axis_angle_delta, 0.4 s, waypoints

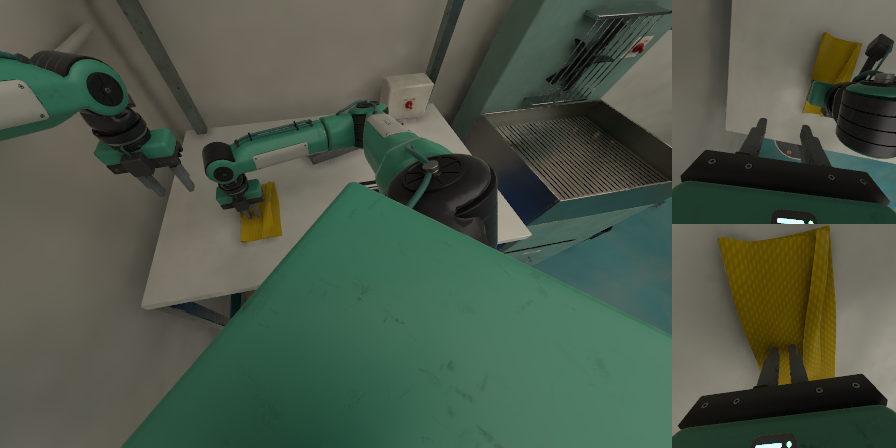R 523 -244 16, -3 -3 -100, -67 -74 4, 15. L 564 -134 216, 0 0 -100, -67 -74 0, 50. Camera 95 -60 584, 30 -44 -85, -83 -56 0

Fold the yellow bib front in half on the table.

right position: 0.0 -0.1 -0.2
